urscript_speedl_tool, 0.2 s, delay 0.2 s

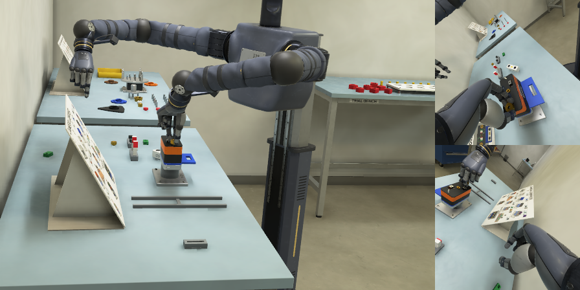R -407 402 2000, 0 100 0, 18 0 -98, 10, tips 16 29 125, 15 65 125, 7 44 74, -10 40 66, -21 39 60. L -97 493 1824, -1 100 -1, 36 -1 -93, 13, tips 17 -32 124, 24 -60 125, 6 -61 125, -10 -42 56, -22 -42 51. Base. Camera 1490, 2 27 96, 100 -8 0

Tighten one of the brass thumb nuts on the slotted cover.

speedl(in_tool([0.000, 0.000, 0.000, 0.00, 0.00, 0.00]), a=5) # right
rq_move(227) # right
set_thumb([0.000, 0.000, 0.000]) # right
set_index([0.000, 0.000, 0.000]) # right
set_middle([0.000, 0.000, 0.000]) # right
set_ring([0.000, 0.000, 0.000]) # right
set_little([0.000, 0.000, 0.000]) # right
speedl(in_tool([-0.004, -0.003, 0.000, -0.02, -0.01, 2.14]), a=5) # left
rq_move(255) # left
set_thumb([0.000, 0.000, 0.000]) # left
set_index([0.000, 0.000, 0.000]) # left
set_middle([0.000, 0.000, 0.000]) # left
set_ring([0.000, 0.000, 0.000]) # left
set_little([0.000, 0.000, 0.000]) # left
set_base([0.000, 0.000, 0.00])
